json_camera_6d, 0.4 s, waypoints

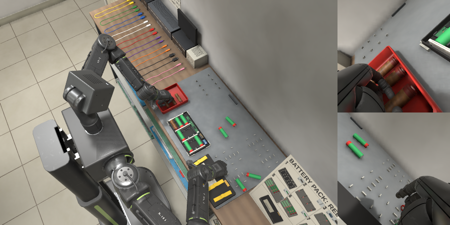R 213 258 1314, 16 47 87, 81 -57 16, 61, tips 12 -11 103, 13 89 104, 5 37 62, -9 34 56, -18 33 50. L -11 -45 1617, 8 52 85, -87 45 -20, 7, tips 15 -26 90, 15 -52 91, 5 -38 53, -8 -36 47, -18 -35 43. Base. Camera 1370, -7 -52 -85
{"right": {"position": [0.213, 0.258, 1.314], "rotation": [-0.566, -0.681, 0.465, 0.810, -0.565, 0.157], "gripper": 0.061, "thumb": [0.012, -0.011, 0.103], "index": [0.013, 0.089, 0.104], "middle": [0.005, 0.037, 0.062], "ring": [-0.009, 0.034, 0.056], "little": [-0.018, 0.033, 0.050]}, "left": {"position": [-0.011, -0.045, 1.617], "rotation": [0.484, 0.727, -0.487, -0.872, 0.448, -0.197], "gripper": 0.007, "thumb": [0.015, -0.026, 0.090], "index": [0.015, -0.052, 0.091], "middle": [0.005, -0.038, 0.053], "ring": [-0.008, -0.036, 0.047], "little": [-0.018, -0.035, 0.043]}, "base": [0.000, 0.000, 0.000]}

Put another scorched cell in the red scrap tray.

{"right": {"position": [0.206, 0.249, 1.321], "rotation": [-0.566, -0.682, 0.464, 0.810, -0.565, 0.157], "gripper": 0.054, "thumb": [0.012, -0.003, 0.104], "index": [0.013, 0.083, 0.105], "middle": [0.006, 0.037, 0.062], "ring": [-0.009, 0.034, 0.056], "little": [-0.018, 0.033, 0.050]}, "left": {"position": [-0.011, -0.045, 1.616], "rotation": [0.484, 0.726, -0.488, -0.872, 0.448, -0.197], "gripper": 0.000, "thumb": [0.015, -0.029, 0.089], "index": [0.016, -0.049, 0.090], "middle": [0.005, -0.038, 0.053], "ring": [-0.009, -0.036, 0.046], "little": [-0.018, -0.035, 0.043]}, "base": [0.000, 0.000, 0.000]}
